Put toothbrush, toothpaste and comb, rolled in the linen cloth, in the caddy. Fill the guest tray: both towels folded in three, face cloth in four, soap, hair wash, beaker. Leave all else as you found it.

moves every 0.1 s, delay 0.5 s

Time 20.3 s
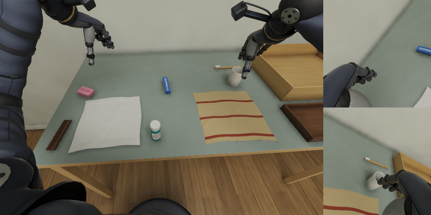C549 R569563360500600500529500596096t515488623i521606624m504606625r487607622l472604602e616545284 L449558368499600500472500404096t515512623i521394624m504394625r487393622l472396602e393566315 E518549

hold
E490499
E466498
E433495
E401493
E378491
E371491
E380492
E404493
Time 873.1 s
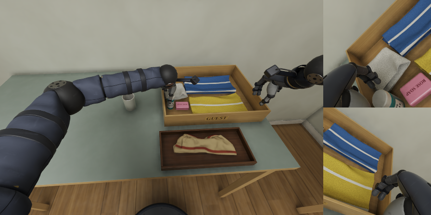C548 R597594355499600500510501599040t515520624i524574625m507575625r490540566l479539559e639552263 L511617382499600501491501400061t515491624i524415625m506415625r490460566l479461559e435564321 E500549

hold
L500500500
L498499500500501500500t500504500i500496500m500497500
L485496500500505500500
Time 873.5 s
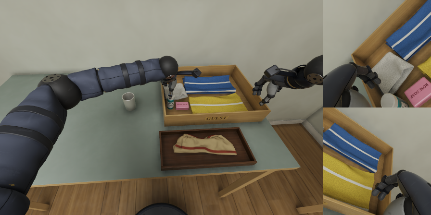C548 R597594355499600500510501599040t515520624i524574625m507575625r490540566l479539559e638552263 L511610381499600501491501400061t515491624i524415625m506415625r490460566l479461559e435559322 E500549

L471493501500509500500m500497500
L465493502500511500500t500504500i500496500m500496500
L464495502500512500500t500504500m500496500
L465497501500512500500t500506500i500495500m500494500e463497488
L465499501499511500500m500496500e467497488
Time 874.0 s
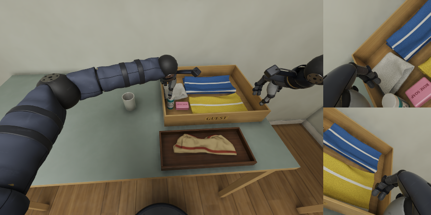C548 R597594355499600500510501599040t515520624i524574625m507575625r490540566l479539559e638552263 L509609382499600501488501401066t515494624i524412625m506413625r490460566l479461559e432559321 E500549

L464500501499511500500t500504500i500496500m500496500e469499487
L464501501500512500500t500503500i500496500m500497500e469500485
L463503501500512500500m500497500
L463504501500511500500t501503500i500497500m500497500
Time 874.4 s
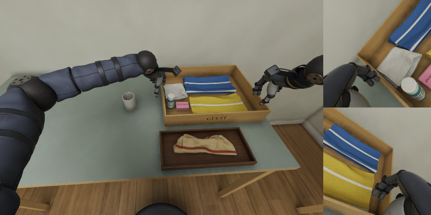C548 R597594355499600500510501599040t515520624i524574625m507575625r490540566l479539559e639552263 L494607382499600501471501404076t515498625i524408625m506408625r490460566l479461559e416559317 E500549

L463505501500511499500
L464506502500511500500t500502500i499498500m500498500
L468506502500510500500
L474506501499509500500t500501500m500498500
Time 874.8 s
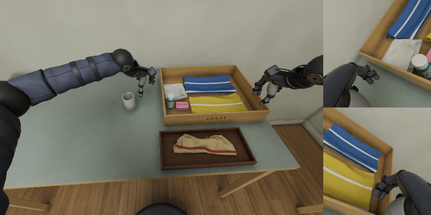C548 R597594355499600500510501599040t515520624i524574625m507575625r490540566l479539559e639552263 L478608382499600501455500411085t514503624i524403625m506403625r490460566l479461559e403558311 E500549

L481504501500507500500m500499500
L488503501500504500500
L494502501500502500500
hold
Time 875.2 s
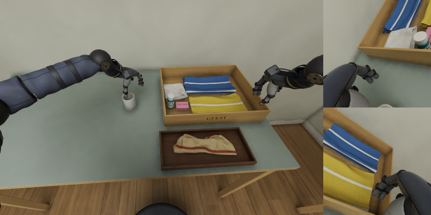C548 R597594355499600500510500599040t515520624i524574625m507575625r490540566l479539559e639552263 L463610383500600501441501419090t515506624i524400625m506401625r490460566l479461559e394560304 E500549

L500500500
hold
hold
L500501499
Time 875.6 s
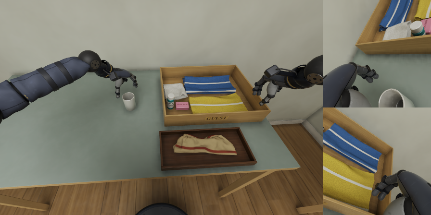C548 R597594355499600500510501599040t515520624i524574625m507575625r490540566l479539559e639552263 L457612383500600501435501424092t515506624i523400625m506400625r490460566l479461559e392562302 E500549

L500504499t500499500i500501500
L500507498t500495501i500504501m500502500r500500499
L501509497t500498500i500502500m500503500r499500500
L501512497t500496501i500503501r500500499e500501500
L500514498t500500499i501500500r500500501
L500513500t500496500i500502500m500503500r501500500
L500513501t500491501i500505500m500505500r500500497l501499498
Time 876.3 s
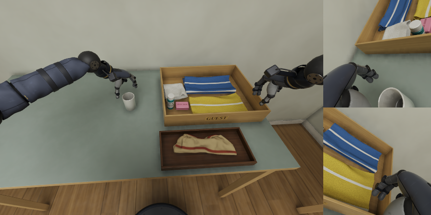C548 R597594355499600500510501599040t515520624i524574625m507575625r490540566l479539559e639552263 L457613383500600501435501424090t515506625i523401625m506400625r490460566l479461559e392562302 E500549

L500513501t500502500i500499500m500499500r499500500l500500501
L500512500r500500501l500500501
L500511499m500497500r500500502
L500509499
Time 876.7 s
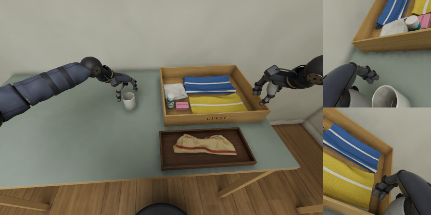C548 R597594355499600500510500599040t515520624i524574625m507575625r490540566l479539559e639552263 L457618382500600501435501424084t515502625i524403626m506403625r490460566l479461559e392564301 E500549

L500506500
L500504500
hold
hold
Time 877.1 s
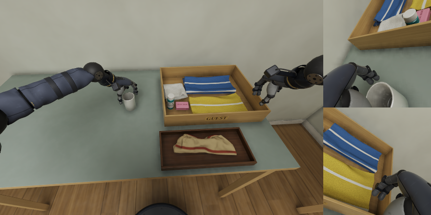C548 R597594355499600500510501599040t515520624i524574625m507575625r490540566l479539559e639552263 L457624382500600501435501424084t515502625i524403626m506403625r490460566l478461560e393566301 E500549

hold
Li500499500
Lt500495501i500501500m500503500r500500499l500500499
Lt500498500i500502500r499500500l501500500
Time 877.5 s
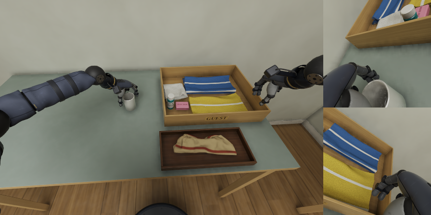C548 R597594355499600500510501599040t515520624i524574625m507575625r490540566l479539559e639552263 L457626382500600501435501424086t515503625i524403626m506403625r490460566l478461560e393567301 E500549

Lt500498500i500503500r500500501
Lt500499500i500501500r500500501
Lt500492501i500503501m500505500r500500498l500499498
Lt500501500i500499500m500501500r500500499l500499500
Lt500496500i500502500m500503500r500500499l500500499
Lt500504499i500499499m500498500r500500501l500501501
Lt500501500i500499500m500501500
Lt500495500i500501500m500506499r500500498l500500498
Lt500498500i500503500m500503500r500500501l501500500
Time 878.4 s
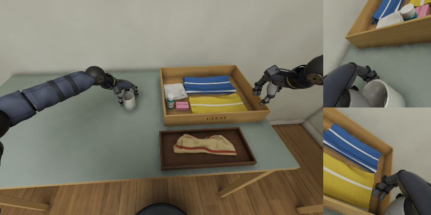C548 R597594355499600500510501599040t515520624i524574625m507575625r490540566l479539559e639552263 L457626382500600501435501424076t515498626i524406626m506408625r490460565l479460559e393567301 E500549

Lt500499499r500500501
Lt500501499i500503499l500500502
Li500499500m500501500
Lt500493500i500503500m500504499r500500498l500499499
Lt500499500i500501500m500501500r500500499l501500500
Lt500495500i500504500m500502500l501500499
Lt499500500m500500501r500500501l500500501
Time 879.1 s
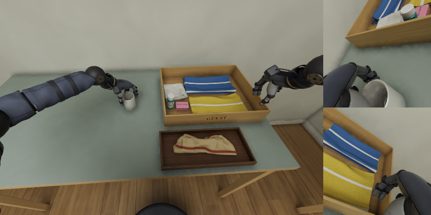C548 R597594355499600500510501599040t515520624i524574625m507575625r490540566l479539559e639552263 L457626382500600501435501424071t515496624i524409625m506411625r490460566l478461560e393567301 E500549

Lt500497500i500501500m500502500
Lt500501500i500502500m501500500
Lt500501500m500500499
Li500501500m500499500
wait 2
Lt500492500i500508500m500509500
Lt500498500i500501500m500501500
Lt500493500i500503500m500503500r500500499l501500498
Lt500499500m500501500r500499500l501500500
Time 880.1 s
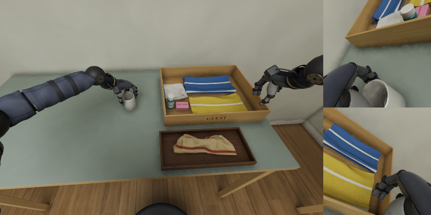C548 R597594355499600500510501599040t515520624i524574625m507575625r490540566l479539559e639552263 L457626382500600501435501424064t515493625i524414626m506413625r490460566l478461560e393567301 E500549

Lt500493499i500505499m500505499r500500499l500500499
Lt501488499i500507500m500507499r500500497l500500497
Lt501486499i499507500m500507499l500500497
Lt501485499i499508500m500508499r500500497
Li499508499r500500497l501499498
Lt500485498m500508499l501499498
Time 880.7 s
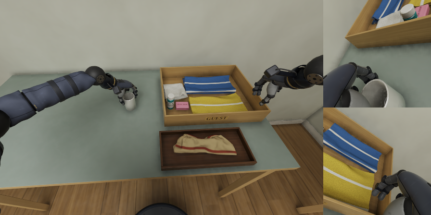C548 R597594355499600500510501599040t515520624i524574625m507575625r490540566l479539559e639552263 L457626382500600501435501424055t515488624i524418625m506418625r490460565l479461559e393567301 E500549

Lr500500497l501499498
Lr500499497l500500498
L499498499
L499495499t501485498r500499498l500500498
L500492500
L501490500
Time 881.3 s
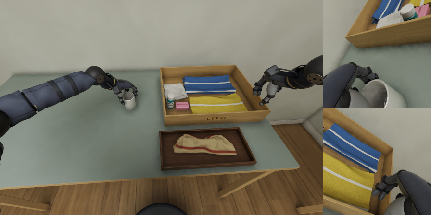C548 R597594355499600500510501599040t515520624i524574625m507575625r490540566l479539559e639552263 L457626382500600501435501424053t515487625i524419625m507419625r490460560l479460554e393567301 E500549

L502488500r499499499l500499499
L502487499
L502487499
L501487499r500499499
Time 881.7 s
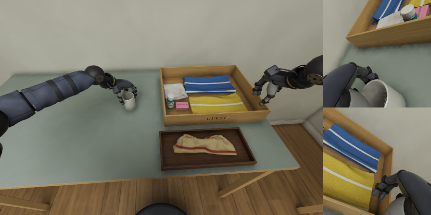C548 R597594355499600500510501599040t515520624i524574625m507575625r490540566l479539559e639552263 L457625382500600501435501424053t515488624i524419625m507419625r490459557l479460552e393567301 E500549

L501487499
L501491500
L501496500
hold
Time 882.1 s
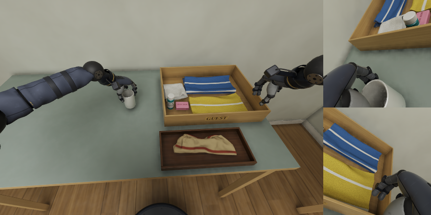C548 R597594355499600500510501599040t515520624i524574625m507575625r490540566l479539559e639552263 L458620381500600501435501424053t515488624i524419625m507419625r490458557l478459551e392565301 E500549

hold
L510486493500502500500
L521473486500504500500e501487503
L526468484500505500500e503484505
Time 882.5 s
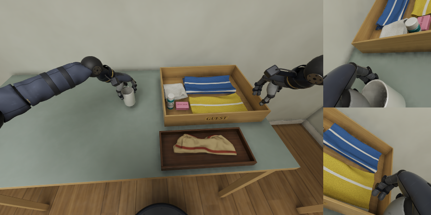C548 R597594355499600500510501599040t515520624i524574625m507575625r490540566l479539559e639552263 L458616381500600501435501424053t515488624i524419625m507419625r490457556l478459551e392563301 E500549

L526472485500506500500e506486507
L527479487499506500500
L529485488499505500500
L532491488500506500500i500504500m499509498
L535495487500507500500
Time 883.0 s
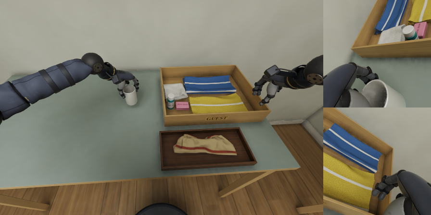C548 R597594355499600499510501599040t515520624i524574625m507575625r490540566l479539559e639552263 L464609378500600501432501426053t515487624i524420625m507419626r490457556l478459551e393559303 E500549

L539498487500508500500
L542499488500508500500
L543499490500508500500e525498514
L542498491500508500500e529497515
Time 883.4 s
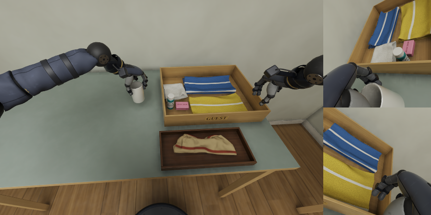C548 R597594355499600499510501599040t515520624i524574625m507575625r490540566l479539559e639552263 L476600372500600501426500432052t515487624i523422625m507418626r490457556l478459551e397556307 E500549

L540498493500508500500e529500513
L538499494500507499500e528501511
L534499496500507499500e526501509
L530501497500507500500e526502508
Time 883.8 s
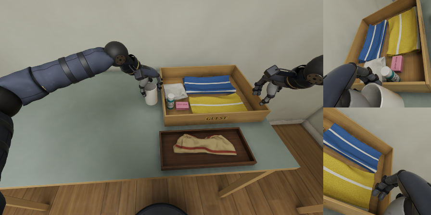C548 R597594355499600500510501599040t515520624i524574625m507575625r490540566l479539559e639552263 L494600367500600501419500442052t516487624i524422625m506418626r490457556l478459551e407556313 E500549

L528505499501505500500e525502507
L526510500501503500500
L518514500
L510515500500501499500
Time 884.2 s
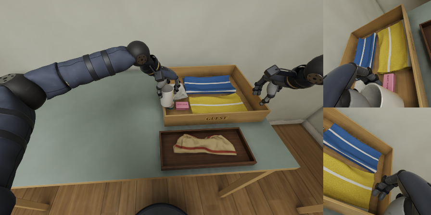C548 R597594355499600500510501599040t515520624i524574625m507575625r490540566l479539559e638552263 L511600365500600500413500451052t516487624i524422625m506418626r490457556l478459551e420557318 E500549

L504515500500501499500t499486498m501510497
L501515500
L500515500
L501515500
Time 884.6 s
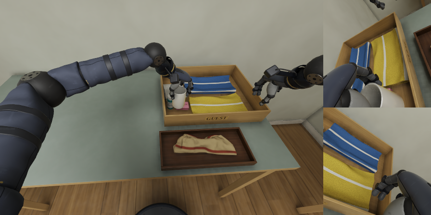C548 R597594355499600500510501599040t515520624i524574625m507575625r490540566l479539559e638552263 L521602365500600501410500457052t516487624i524422625m506418626r490457556l478459551e428557321 E500549

L501516499
L500516499
L500514499
L500512499
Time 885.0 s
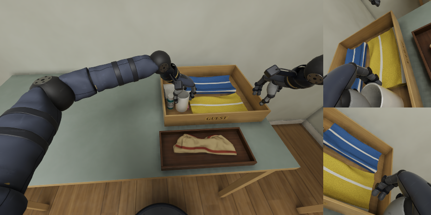C548 R597594355499600500510500599040t515520624i524574625m507575625r490540566l479539559e639552263 L524608365500600501409501458052t515487624i524422625m506418625r490457556l478459551e430561321 E500549

L500508500
L500505500
hold
hold
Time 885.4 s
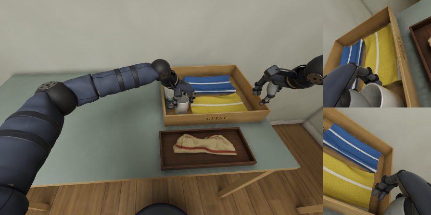C548 R597594355499600500510501599040t515520624i524574625m507575625r490540566l479539559e638552263 L524616365500600501409501458052t515487624i524422625m507418625r490457556l478459551e431566320 E500549

hold
hold
L500500500501500501500
L500501499
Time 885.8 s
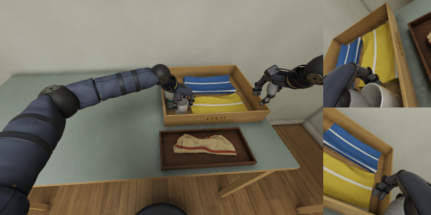C548 R597594355499600500510501599040t515520624i524574625m507575625r490540566l479539559e638552263 L525620365500600501409501458052t515487624i524422625m507418625r490457556l478459551e431567320 E500549

L500502499501500500500t501486498
L500503499502500500500e498497500
L500503498502500501500
L500502498502500501500
L501503498502500501500
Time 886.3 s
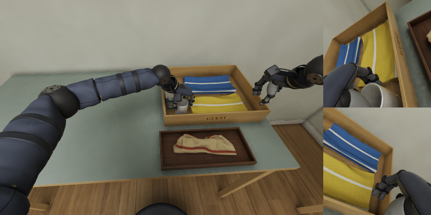C548 R597594355499600500510501599040t515520624i524574625m507575625r490540566l479539559e639552263 L525620364499600502409500458052t515487624i524422625m507418625r490457556l478459551e431567320 E500549

L501503498502500501500
L501503498
L500503498502500500500
L500503498
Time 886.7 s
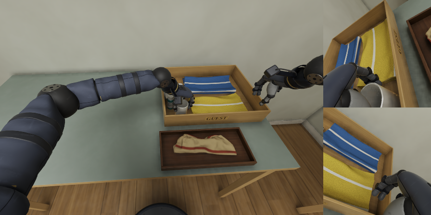C548 R597594355499600500510501599040t515520624i524574625m507575625r490540566l479539559e639552263 L525622364499600504409500458052t515487624i524422625m507418625r490457556l478459551e431567320 E500549

hold
L500501499501500501500
hold
hold
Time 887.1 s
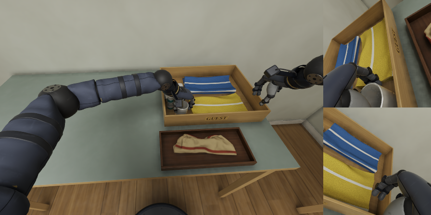C548 R597594355499600500510501599040t515520624i524574625m507575625r490540566l479539559e638552263 L525623363498600507409501458052t515487624i524422625m507418625r490457556l478459551e431567320 E500549

hold
hold
hold
L500501500t500493500i499502500m500505500
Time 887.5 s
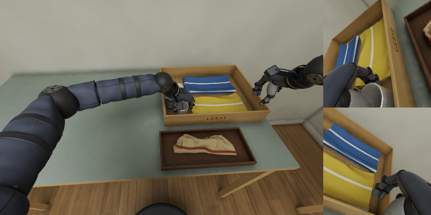C548 R597594355499600500510501599040t515520624i524574625m507575625r490540566l479539559e639552263 L525624363497600508409501458052t515487624i524422625m507418625r490457556l478459551e431567320 E500549

Lt500499500i500501500m500501500
Lt500501500i500498500m500499500
Lt500502500i500497500m500497500
Lt500502500i500496500m500497500
Lt500502500i500498500
Li500499500m500501500
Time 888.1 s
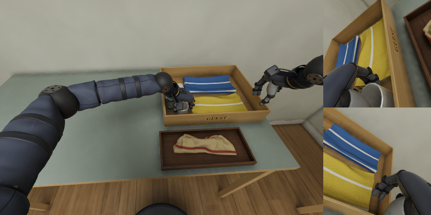C548 R597594355499600500510501599040t515520624i524574625m507575625r490540566l479539559e639552263 L525624363497600508409501458052t515487624i524422626m507418625r490457556l478459551e431568320 E500549

Li500498500r500500503l500501501
Lt500503500i500495500m500498500r500501504l500502505
Lr500502507
hold
Lr500499503l501500502
Lt500504500i500496500m500496500r500500502l501500502
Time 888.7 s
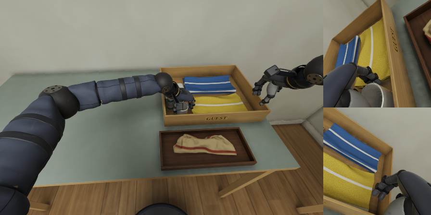C548 R597594355499600500510501599040t515520624i524574625m507575625r490540566l479539559e639552263 L525624363497600508409501458059t515491624i524418626m507415625r490457556l478459551e431568320 E500549

Lr500500502
Lr500501502l500500502
hold
Lt500503500i500497500m499497500
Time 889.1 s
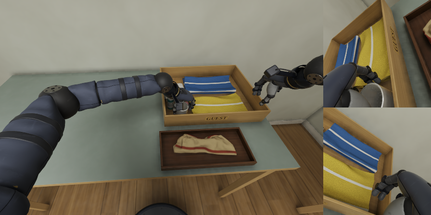C548 R597594355499600500510501599040t515520624i524574625m507575625r490540566l479539559e639552263 L525624363497600508409501458065t515493624i524413626m507413625r490459563l478461556e431568320 E500549

Lt500503500r500500501
hold
Lm500499500l501500501
Lt500503500i500498500m500498500
hold
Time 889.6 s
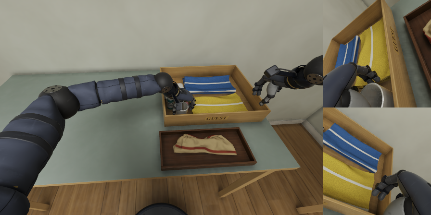C548 R597594355499600500510501599040t515520624i524574625m507575625r490540566l479539559e639552263 L525624363497600508409501458077t515499624i524407626m506407625r490460566l478461559e431568320 E500549

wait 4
L500499500
L500498501
L500496501
L500494501
L500491501
L500488501
L500485500
L500484500
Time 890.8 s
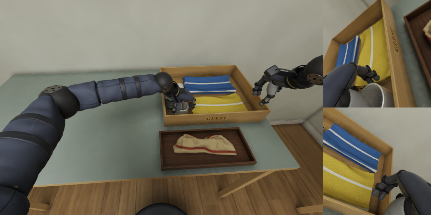C548 R597594355499600500510501599040t515520624i524574625m507575625r490540566l479539559e639552263 L525624364497600508409501458082t515502624i524405626m506405625r490459566l479461560e431567320 E500549

L500483500
L499482499
L498480499499499499500
L497479498498497499500
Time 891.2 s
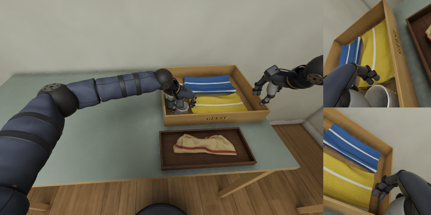C548 R597594355499600500510501599040t515520624i524574625m507575625r490540566l479539559e639552263 L525619364497600508409501458082t515502624i524405626m506405625r490459566l479461560e431565320 E500549

L492477497497495499500
L489475495497493499500e488484499
L488476494497493499500e486484498
L489478494497495499500
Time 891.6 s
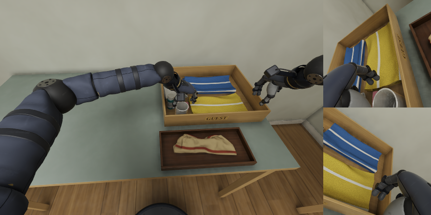C548 R597594355499600500510501599040t515520624i524574625m507575625r490540566l479539559e638552263 L525612364497600508409501458082t515502624i524405626m506405625r490459566l479461560e430561321 E500549

L491484495497496499500
L494488498
L498494499499499500500
hold
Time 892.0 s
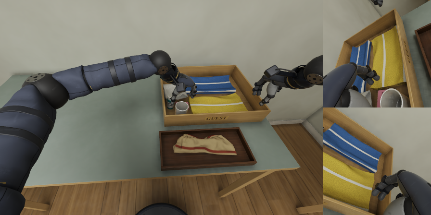C548 R597594355499600500510501599040t515520624i524574625m507575625r490540566l479539559e639552263 L522602362499600504413501451082t515502624i524405626m506405625r490459566l479461560e426556320 E500549

L500500500
hold
Rt500499500i500501500m500501500 L499500499i500499500m500499500
R501499499 L494500498500499500500
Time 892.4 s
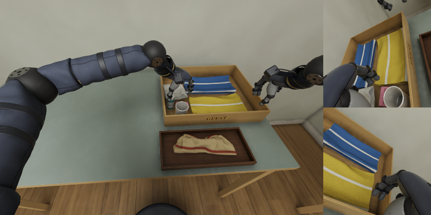C548 R597594355499600500510501599040t515520624i524574625m507575625r490540566l479539559e639552263 L519595360500600501416500446082t515502624i524405626m506405625r490459566l479461560e423553320 E500549

Rt500497500i500503500m500503500 L488499498500497500500t500501500i500499500m500499500
R501498498 L479498496500495500500
R501497498t500496500i500504500m500504500 L471497494500494500500t500501500i500499500m500498500
R502496497t500496500i500503500 L462497492500492500500
R502496497500501500500t500496500i500504500m500503500 L457497491500491500500t500502500i500498500m500498500e460495482
